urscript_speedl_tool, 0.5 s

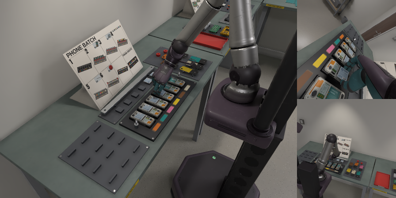R 61 710 857, -19 98 12, -53 0 -85, 32, tips 15 23 124, 23 70 125, 7 71 125, -10 42 56, -22 42 51. Camera 737, 0 67 75, 100 0 0

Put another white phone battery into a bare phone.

speedl(in_tool([0.000, 0.000, 0.000, 0.00, 0.00, 0.00]), a=5)
rq_move(136)
set_thumb([-0.002, -0.041, 0.006])
set_index([0.002, 0.029, 0.004])
set_middle([0.001, 0.025, 0.004])
set_ring([0.000, -0.003, 0.005])
set_little([-0.001, -0.002, 0.002])
